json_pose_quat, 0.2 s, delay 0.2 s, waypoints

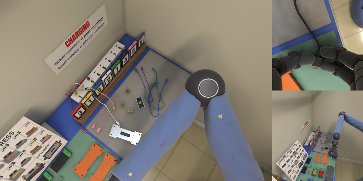R 490 -545 835, -1 0 -100, -29 96 0, 9, tips 0 -17 158, 15 13 160, -15 16 160. Base. Camera 427 -610 1880, -8 -35 -94, -98 19 1
{"arm": {"position": [0.490, -0.545, 0.835], "rotation": [0.003, 0.148, -0.989, -0.001], "gripper": 0.009, "thumb": [0.000, -0.017, 0.158], "index": [0.015, 0.013, 0.160], "middle": [-0.015, 0.016, 0.160]}, "base": [0.000, 0.000, 0.000]}

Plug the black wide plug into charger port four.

{"arm": {"position": [0.491, -0.545, 0.828], "rotation": [0.002, 0.145, -0.989, 0.001], "gripper": 0.000, "thumb": [0.000, -0.014, 0.156], "index": [0.015, 0.011, 0.159], "middle": [-0.015, 0.012, 0.159]}}
